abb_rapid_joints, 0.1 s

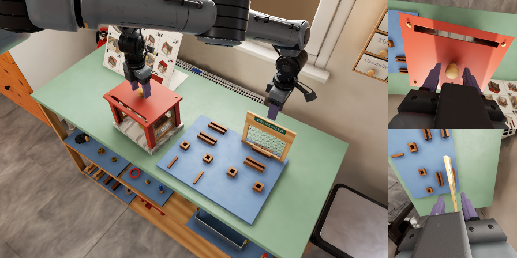R joints 73 49 -112 40 -57 17 -1, 505 -590 263, 0 0 -100, 100 -2 0, 41. L joints 66 -13 -111 63 -66 -14 -18, 366 -116 222, 0 0 -100, 12 99 0, 55. Torso joints 784. Base. Camera -177 -714 978, 52 34 -79, 55 -84 0
T_ROB_R: MoveAbsJ [72.5,49.2,-111.6,40.3,-57.3,17.4,-0.5], vmax, fine, tool0;
T_ROB_R: g_MoveTo 41.2;
T_ROB_L: MoveAbsJ [66.0,-13.4,-111.1,63.4,-66.4,-14.0,-18.5], vmax, fine, tool0;
T_ROB_L: g_MoveTo 55.0;
Set_torso [783.9];
Set_base [0.0,0.0,0.0];

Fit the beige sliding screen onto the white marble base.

T_ROB_L: MoveAbsJ [67.6,-12.5,-109.6,66.2,-68.3,-14.1,-16.8], vmax, fine, tool0;
T_ROB_L: g_MoveTo 62.0;
Set_base [0.1,0.2,0.0];
